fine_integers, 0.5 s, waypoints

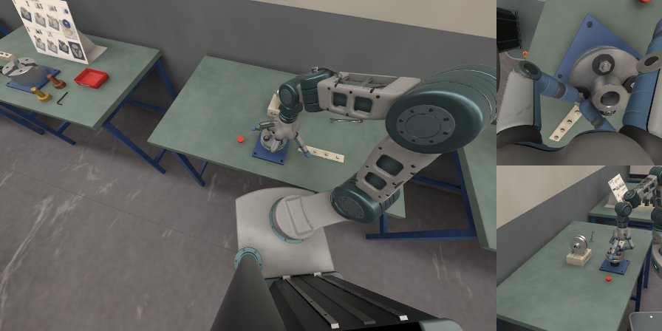R 361 -3 96, 0 0 -100, 81 -59 0, 8, tips 0 -14 128, 124 0 138, 0 13 127, -124 0 138. Base. Camera 0 158 684, 42 -4 -91, -9 -100 0
36060,-311,9622,-27949,-14237,-13,840,0,-1409,12834,12440,0,13778,0,1331,12729,-12414,0,13803,0,0,0

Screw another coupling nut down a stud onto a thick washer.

36113,-296,9421,-31391,1753,16,747,0,-1311,12716,12426,0,13758,0,1343,12762,-12439,0,13847,22,2,3
